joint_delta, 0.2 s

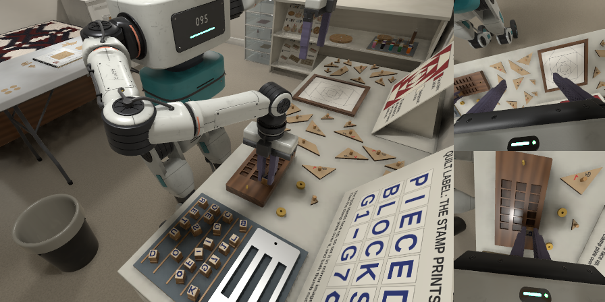R joints 82 29 -94 98 -98 83 -27, 449 -102 830, 0 0 -100, 99 12 0, 18. L joints 109 77 -84 122 -73 108 -132, 339 340 1037, 0 0 -100, 0 100 0, 128. Torso joints 343. Base. Camera 691 -540 1387, -49 56 -67, 77 63 -4

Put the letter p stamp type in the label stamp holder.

R498500499502498499502493
